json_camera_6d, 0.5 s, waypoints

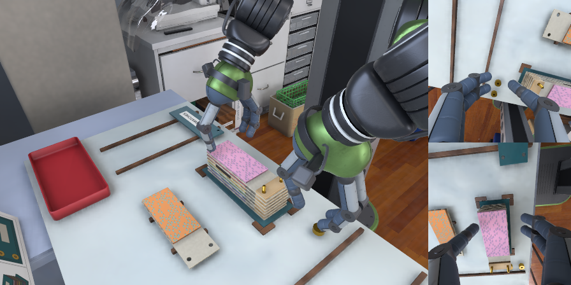R 31 -13 591, 3 80 60, 80 -37 46, 71, tips 0 -45 146, 12 44 147, -12 44 146. L 140 92 419, 3 80 60, -72 -40 57, 28, tips 0 23 145, 12 -22 146, -12 -22 146. Base. Camera 446, -3 -80 -60
{"right": {"position": [0.031, -0.013, 0.591], "rotation": [-0.593, -0.469, 0.655, 0.805, -0.375, 0.460], "gripper": 0.071, "thumb": [0.000, -0.045, 0.146], "index": [0.012, 0.044, 0.147], "middle": [-0.012, 0.044, 0.146]}, "left": {"position": [0.140, 0.092, 0.419], "rotation": [-0.691, 0.448, -0.567, -0.722, -0.398, 0.566], "gripper": 0.028, "thumb": [0.000, 0.023, 0.145], "index": [0.012, -0.022, 0.146], "middle": [-0.012, -0.022, 0.146]}, "base": [0.000, 0.000, 0.000]}

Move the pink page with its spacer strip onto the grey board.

{"right": {"position": [0.058, 0.023, 0.547], "rotation": [-0.593, -0.464, 0.658, 0.805, -0.374, 0.461], "gripper": 0.072, "thumb": [0.000, -0.045, 0.146], "index": [0.012, 0.044, 0.147], "middle": [-0.012, 0.043, 0.146]}, "left": {"position": [0.140, 0.093, 0.419], "rotation": [-0.691, 0.448, -0.567, -0.722, -0.399, 0.566], "gripper": 0.028, "thumb": [0.000, 0.023, 0.145], "index": [0.012, -0.021, 0.146], "middle": [-0.012, -0.022, 0.146]}, "base": [0.000, 0.000, 0.000]}
